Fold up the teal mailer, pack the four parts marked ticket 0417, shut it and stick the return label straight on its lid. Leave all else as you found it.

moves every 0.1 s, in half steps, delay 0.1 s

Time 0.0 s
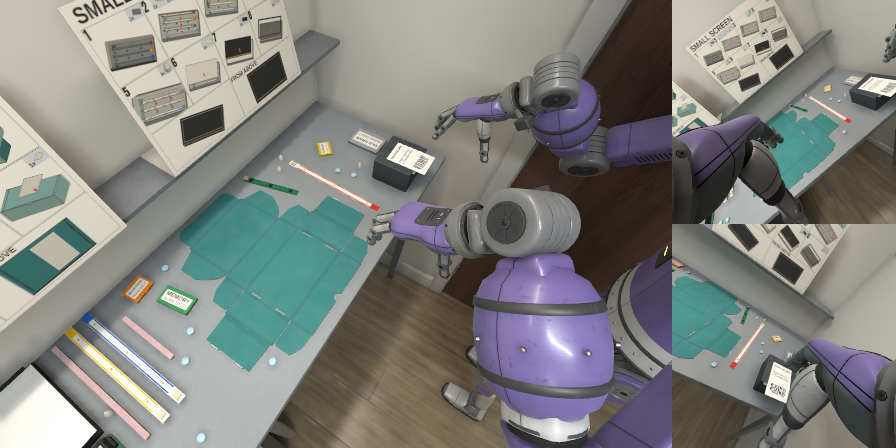C556 R570635393500600500423500564096t515488623i521606624m504606625r487607622e641639391 L531621317500600500577500436096t515512623i521394624m504394625r487393622e559606234

hold
B500501500
B500503500
B501507500
B502511501
B502514501
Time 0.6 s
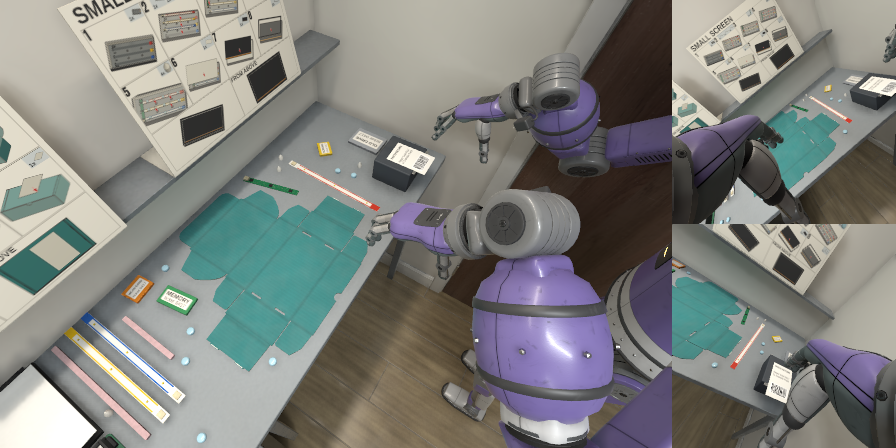C556 R568635391500600500423500564096t515488623i521606624m504606625r487607622e639639390 L530620316500600500577500436096t515512623i521394624m504394625r487393622e557606232

B502517501
B502520501
B503523501
B504526502
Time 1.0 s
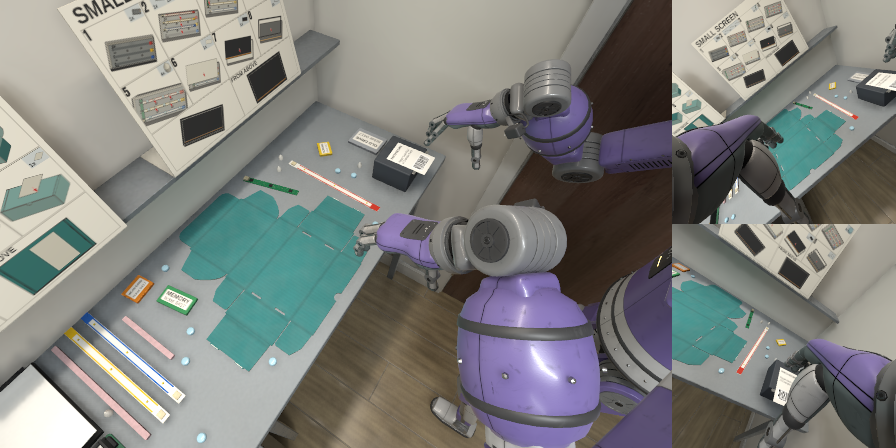C556 R562635386500600500423500564096t515488623i521606624m504606625r487607622e632639384 L524621310500600500577500436096t515512623i521394624m504394625r487393622e551606226

B504529502
B504531502
B504533502
B504535502
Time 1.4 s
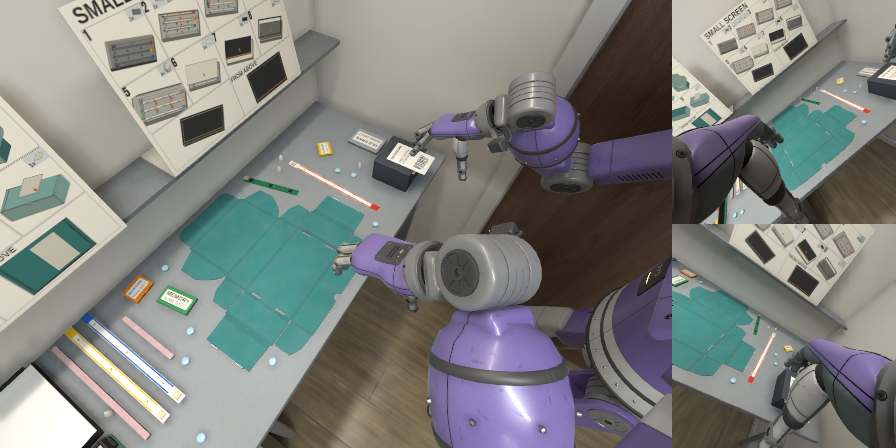C556 R552635377500600500423500563096t515488623i521606624m504606625r487607622e622639375 L515621300500600500577500437096t515512623i521394624m504394625r487393622e542606217

B505536502
B505537502
B505539502
B505540502
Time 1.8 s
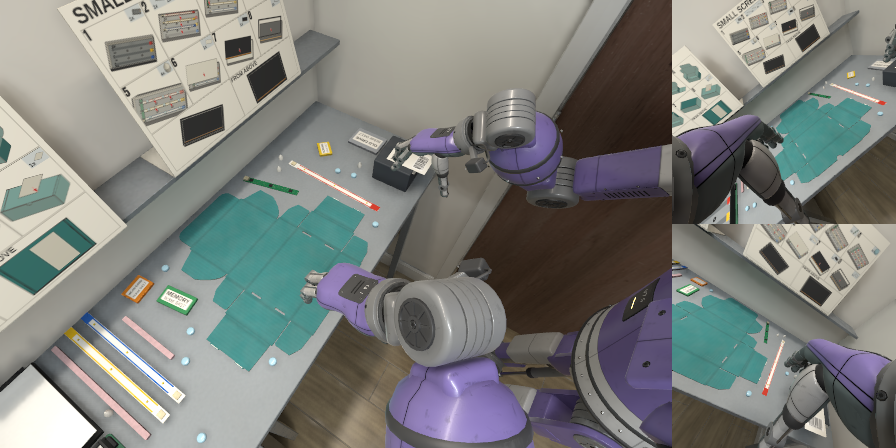C556 R541635365500600500422500563096t515488623i521606624m504606625r487607622e610639364 L504621289500600500578500437096t515512623i521394624m504394625r487393622e531606205

B505540503
B505539503
B505539502
B505539502
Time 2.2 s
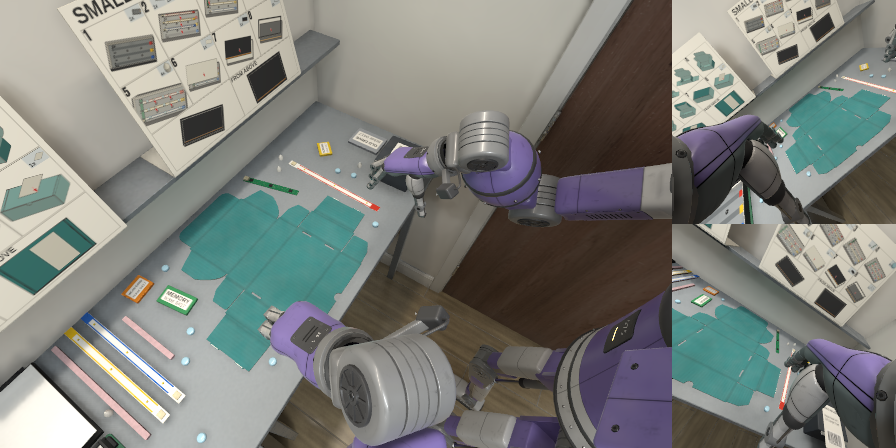C556 R527635353500600500422500562096t515488623i521606624m504606625r487607622e597639352 L491621276500600500578500438096t515512623i521394624m504394625r487393622e519606193

B505539502
B505537502
B505536502
B505533502
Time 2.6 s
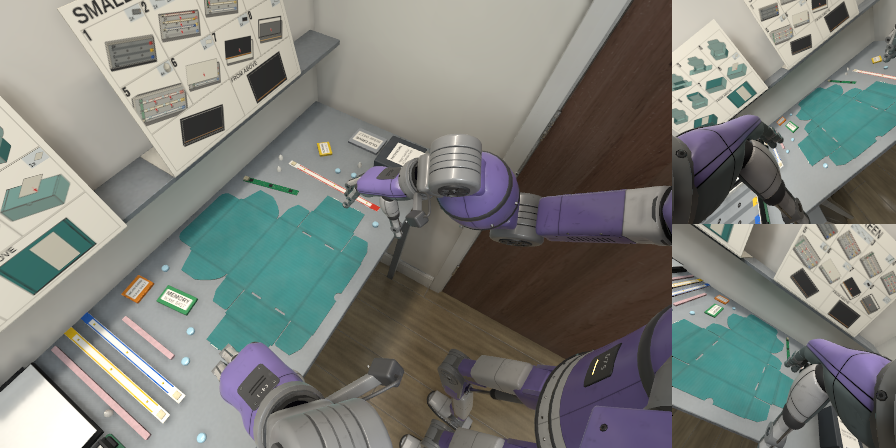C556 R515635340500600500421500562096t515488623i521606624m504606625r487607622e585639340 L479621264500600500579500438096t515512623i521394624m504394625r487393622e508606181

B504531502
B504530502
B503528502
B503525501
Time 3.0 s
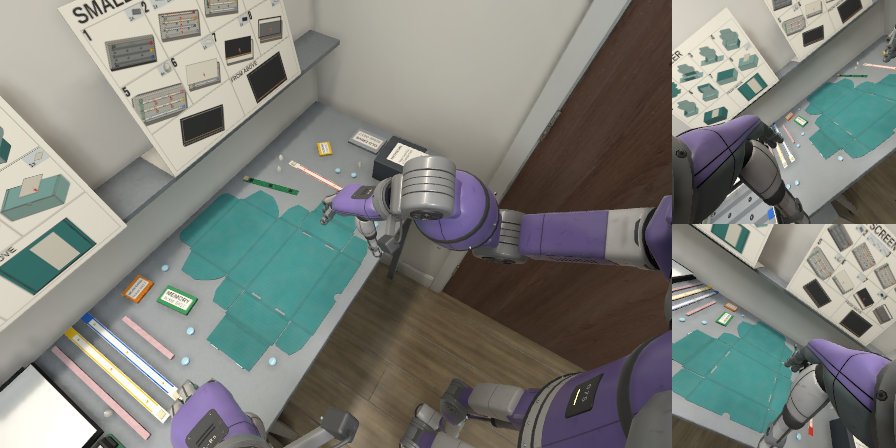C556 R505635331500600500421500561096t515488623i521606624m504606625r487607622e575639331 L470621254500600500579500439096t515512623i521394624m504394625r487393622e499606171

B503522501
B503518501
B502514501
B501512501
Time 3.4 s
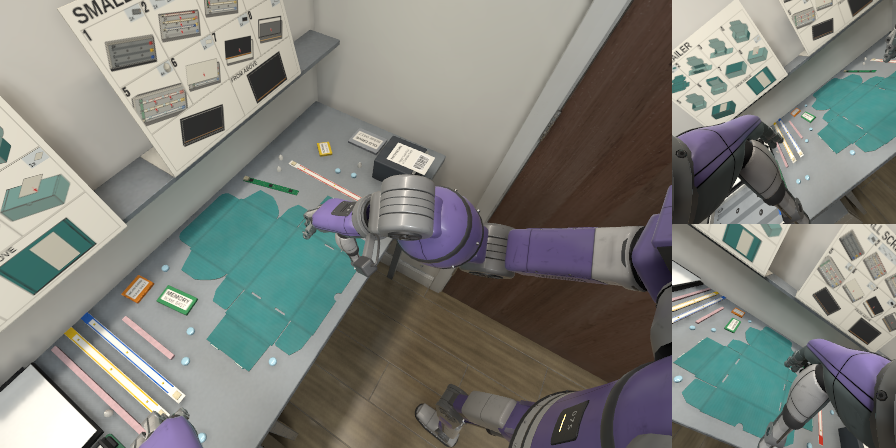C556 R498635324500600500421500561096t515488623i521606624m504606625r487607622e569639325 L463621247500600500579500439096t515512623i521394624m504394625r487393622e494606165

B501509501
B501505500
hold
hold
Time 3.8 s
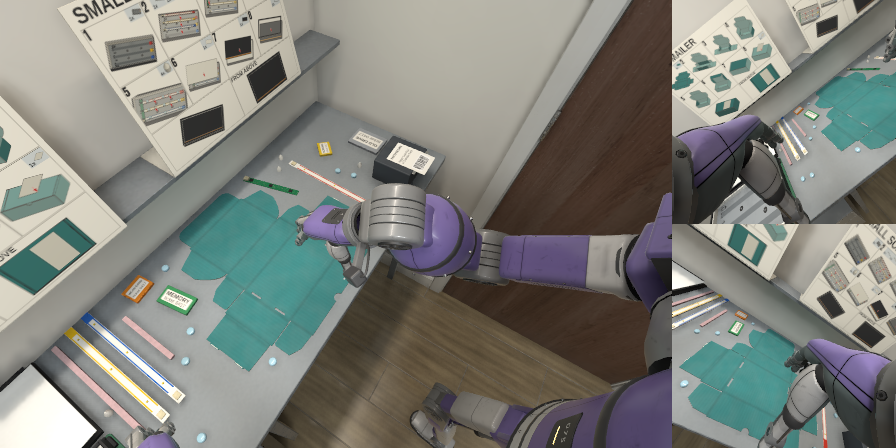C556 R496635322500600500421500561096t515488623i521606624m504606625r487607622e567639324 L461621244500600500579500439096t515512623i521394624m504394625r487393622e492606163

hold
hold
hold
hold
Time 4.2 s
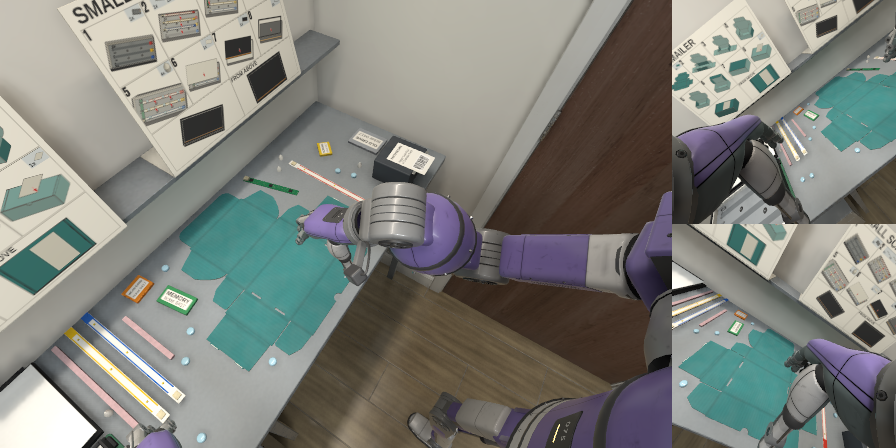C556 R496635322500600500421500561096t515488623i521606624m504606625r487607622e567639324 L461621245500600500579500439096t515512623i521394624m504394625r487393622e492606163

hold
hold
R500512500499500498500e500508506 L500510500499500498500e499500498
R500532500e502512537 L498530501497500497500e496508493
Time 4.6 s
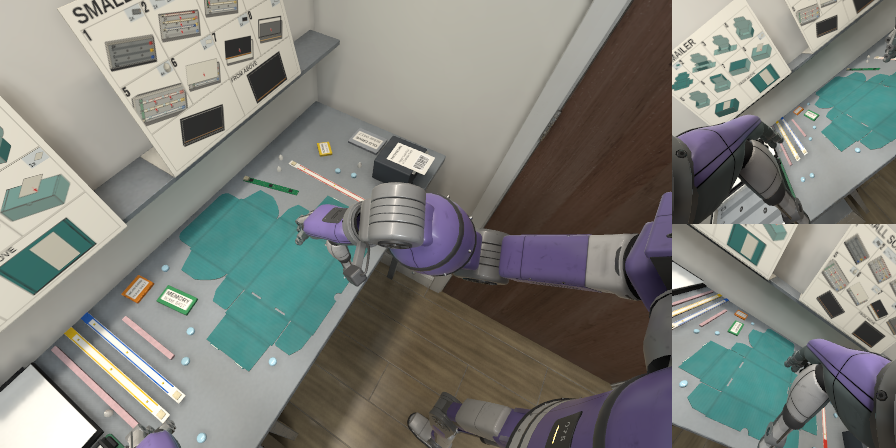C556 R496635322500600500421500561096t515488623i521606624m504606625r487607622e568639324 L461621245500600500579500439096t515512623i521394624m504394625r487393622e492606163

R500550500497500497500e503512574 L498550501e493522491
R500556500e499506592 L501554502e496536493
R500552500e498504586 L502552501e499548496
R500540500e492506567 L500542500e496550501
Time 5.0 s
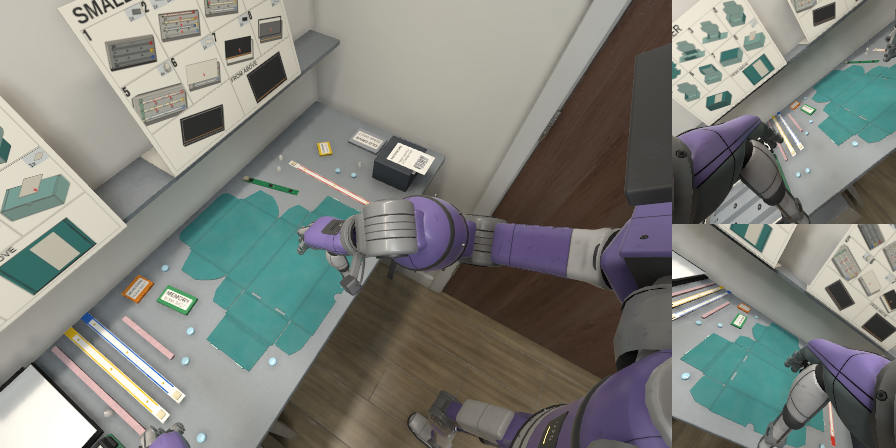C556 R496647322502600499421503561096t515488623i521606624m504606625r487607622e568641340 L461632245502600498579498439096t515512623i521394624m504394625r487393622e491613162

R500532500501500502500e487510549 L499536498e495550504
R500528500e485512542 L499532498e495548504
R500524500501500502500e483512536 L500526500502500501500e495546504
R500514500501500502500e481514526 L500514500e490534503
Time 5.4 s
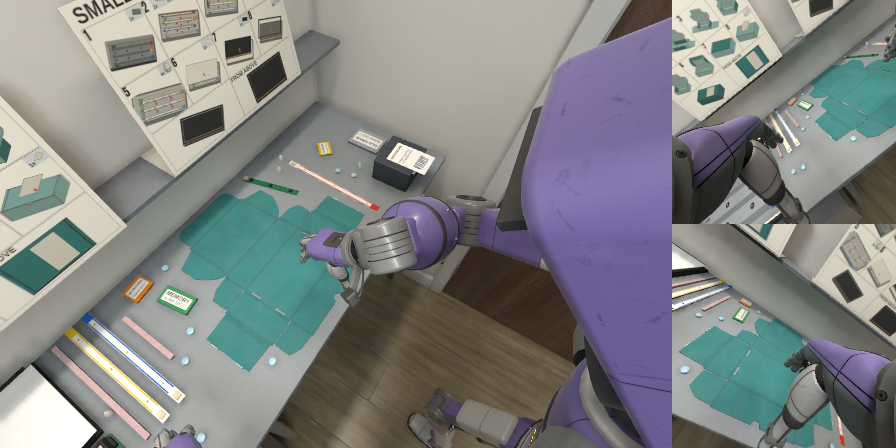C556 R496654322501600500421501561096t515488623i521606624m504606625r487607622e565644350 L461639245501600499579498439096t515512623i521394624m504394625r487393622e490624163

R498498501e485504515 L502500499501500502500
L500496500501500502500
hold
hold
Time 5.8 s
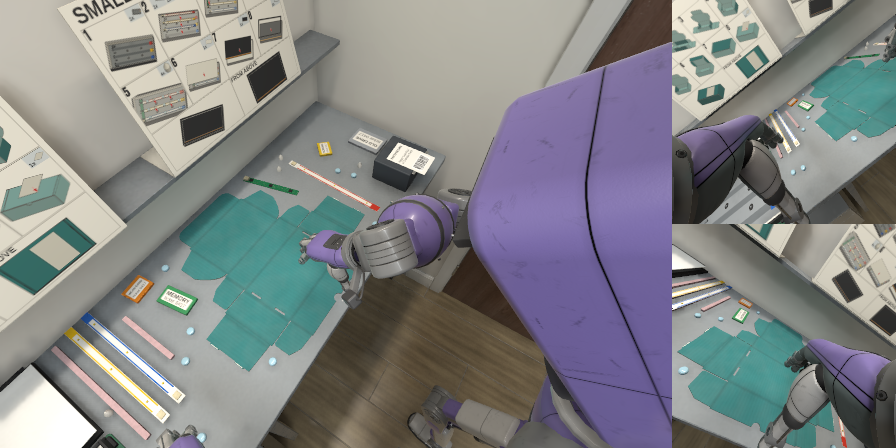C556 R496654322500600500421500561096t515488623i521606624m504606625r487607622e563644352 L461640245500600500579500439096t515512623i521394624m504394625r487393622e489626163

hold
R494508514500498500500t500504501i500495501m500495500r500495500e512492511 L496508516t500495501i500505501m500505500r500505500
R488512530t500510501i500490501m500489500r500489500e519484524 L490514532t500490501i500510501m500511500r500511500e478434496
R486514537499498498500t500511501i500488501m500488500r500488500e520480526 L485518534498498499500t500489501i500512501m500512500r500512500e477436500
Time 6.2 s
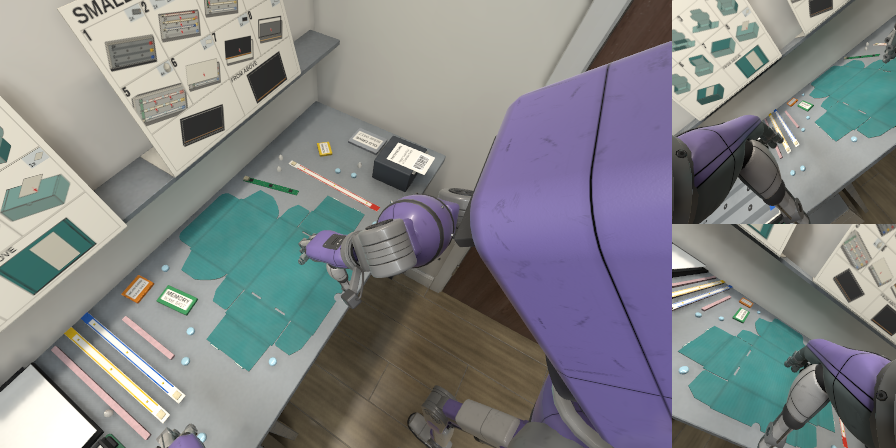C556 R495656324500600500420500561096t515490624i521603625m504604625r488604622e565642354 L461641247500600500579500439096t515509624i521397625m504396625r487396622e487619163

R486514537t500512500i500488500m500488500r500488500 L486518531t500487500i500512500m500512500r500512500e472538541
R485512535498496499500t500512500i500489500m500488500r500488500 L488516537499500498500t500488500i500511500m500512500r500512500e469580559
R480520545497496497500t500512500i500489500m500488500r500488500 L486524554t500488500i500511500m500512500r500512500
R467528574497494497500t500513500i500488500m500488500r500488500 L475534574499500498500t500487500i500512500m500512500r500512500
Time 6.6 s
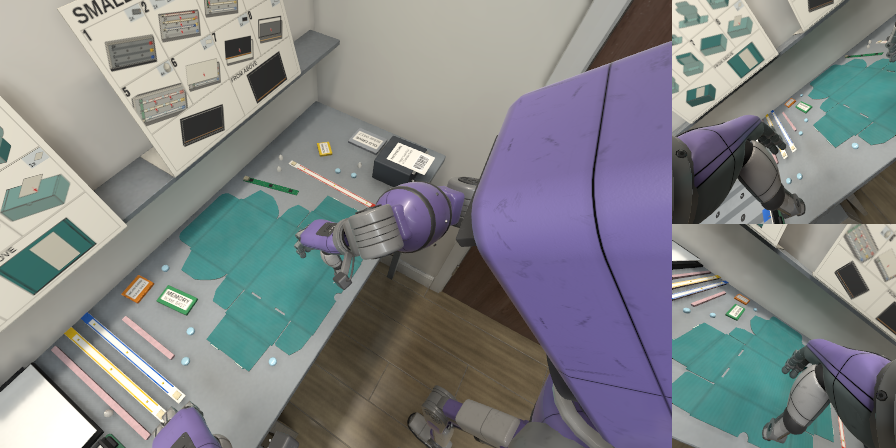C556 R492658332502600499419502559067t515505624i521587625m504588625r488588622e569640357 L458645254502600499580498440066t515494624i521413625m504412625r488412622e481627173

R459536597497494497500t500512500i500488500m500488500r500488500 L469542594499500496500t500488500i500512500m500512500r500512500
R455540604497494497500t500511500i500488500m500488500r500488500 L467546603497500497500t500490500i500512500m500512500r500512500
R454538602497492497500t500509500i500495500m500495500r500495500 L467544603497500497500t500491500i500505500m500505500r500505500
R454538601497492497500t500502500i500495500m500495500r500495500 L467544601497500497500t500498500i500505500m500505500r500505500
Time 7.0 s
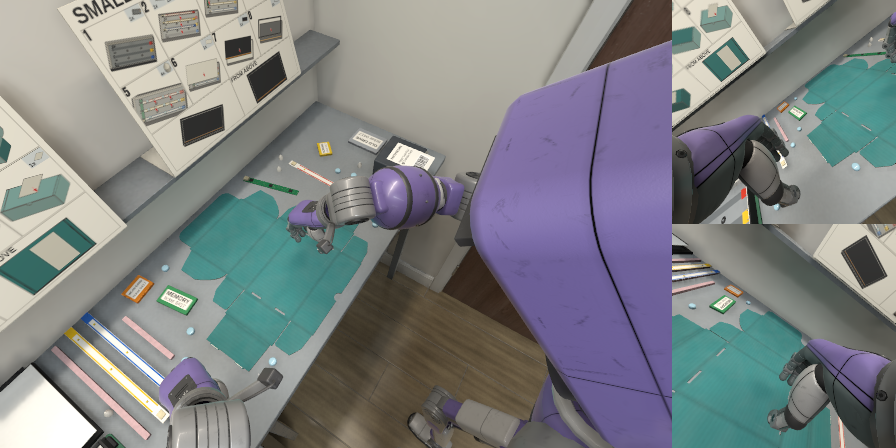C556 R484666352506600496417507555039t515519624i521573626m504573625r488573622e571638359 L451653274504600497580495440038t515481624i521427626m504427625r488426622e473639197

R455536598499494496500t500503500m500497500 L466542599t500497500m500503500r500503500
R456536600499494496500t500501500m500499500 L466546599499498498500m500501500
R455536598497492497500t501511498i500493499m500497499 L467546597499498496500t501489498i500507499m500503499
R456534594497492497500t500501500i500499500m500499500 L468544590t500499500i500501500m500501500
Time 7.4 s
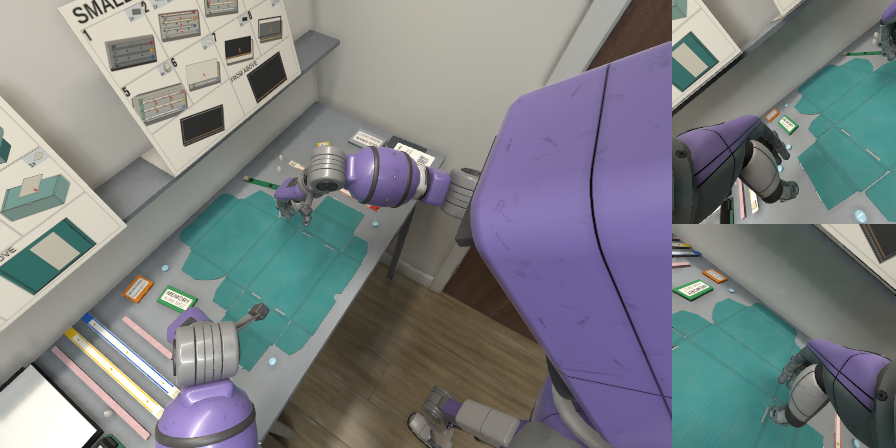C556 R475674373510599494414512550033t515523624i521569626m504571625r488570622e563634357 L445663295507600494580491440032t515477624i521431626m504430625r488430622e472643218

R461530582499494498500t500508498i500496499m500496499 L469542588499500498500t499500500i500499500
R479516543t499497501i500503500m500500501 L468544590498500499500t499504501
R492506515m500501500 L465548597499498496500
L466548599499498496500
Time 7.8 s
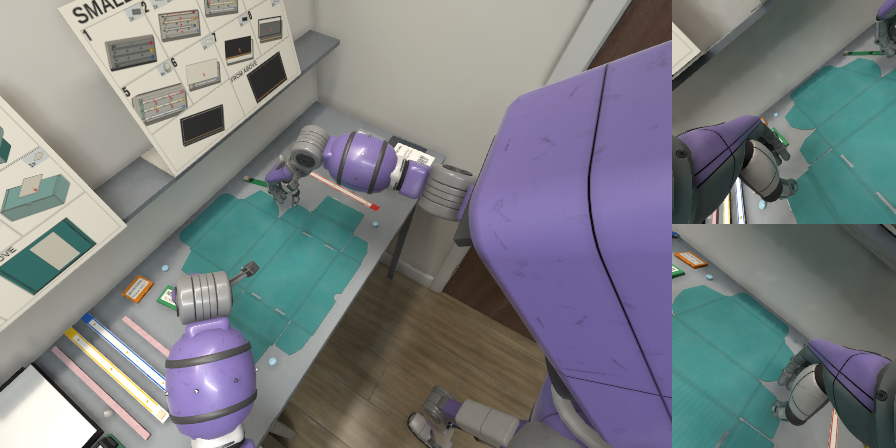C556 R469679386512599493413514547025t515528624i521567625m504568625r488570622e554630354 L438671315510599492579487440029t515475624i521431625m504431625r488430622e474641238

R500500500 L470546590
L481530556
L492512517
L498504499
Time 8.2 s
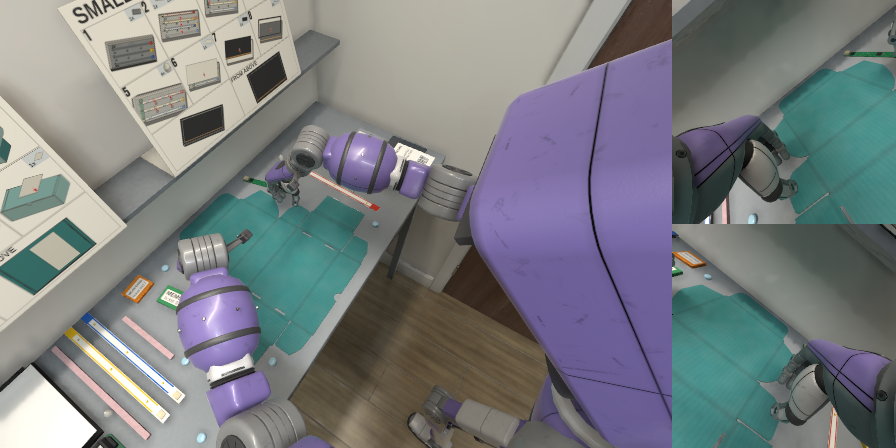C556 R469679387512599494413513547029t515525624i521569625m504570625r488570622e555630354 L433678331511599491579485441030t515476625i521430625m504431625r488430622e477637252

hold
hold
hold
L500502500
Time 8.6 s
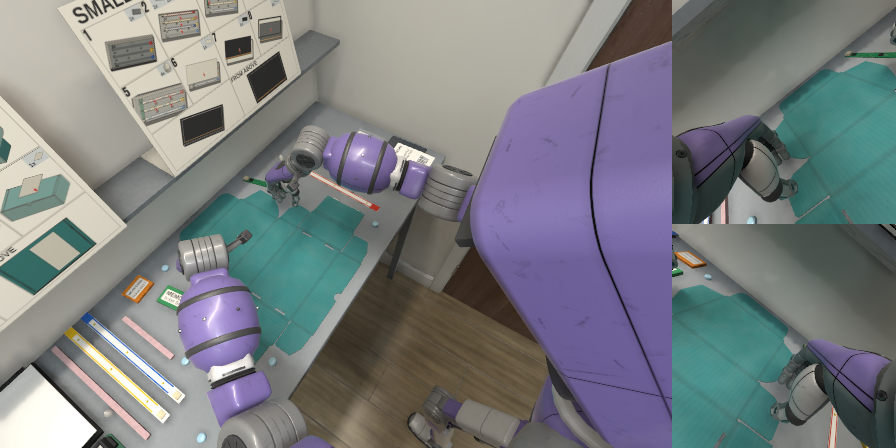C556 R469679387512599494413513547029t515525624i521569625m504570625r488570622e555630354 L433679330511599492580486441030t515476625i521430625m504431625r488430622e477637251

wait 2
R500504500 L500506500
R500522500 L501522502
R501540502 L501538502
R501550502 L501548502
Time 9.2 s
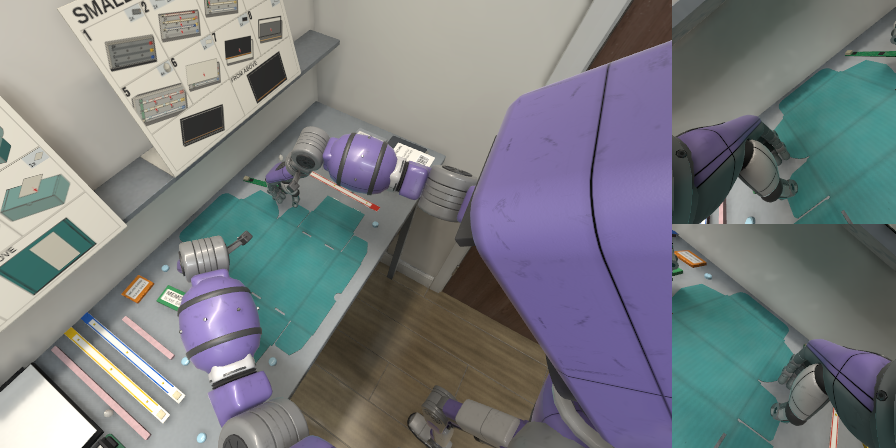C556 R469682387512599494413513547029t515525624i521569625m504570625r488570622e554631353 L433682330511599492580486441030t515476625i521430625m504431625r488430622e478639252

R501546502 L500546500
R500530500 L500530500
L501510502500500500500
R498506492 L505506505
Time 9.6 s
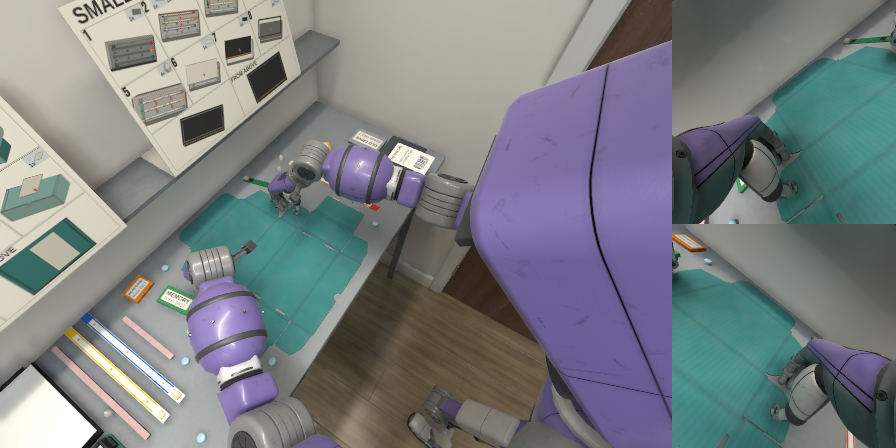C556 R469689387512599494413513547029t515525625i521568625m504570625r488570622e553633351 L433689331511599492580487441029t515476625i521432625m504431625r488430622e480640252

R496506487i500501501 L511506509
R495506483 L516508512
R497506482i501502501 L518508512
R507508481i501503501 L521506502i501497501m500499500
